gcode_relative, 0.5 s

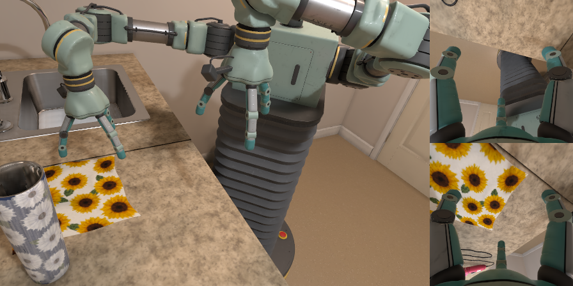R 485 -359 109, -3 12 -99, -70 70 10, 142, tips 0 -82 147, 71 41 147, -71 41 147. L 452 -31 256, 0 0 -100, 0 -100 0, 142, tips 0 82 147, 71 -41 147, -71 -41 147. Camera 947 63 547, -79 -22 -58, -33 94 10

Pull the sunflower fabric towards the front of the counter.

T1 G91 G1 X11.3 Y-7.8 Z12.9 A-4.5 B-1.0 C2.7 S142.1
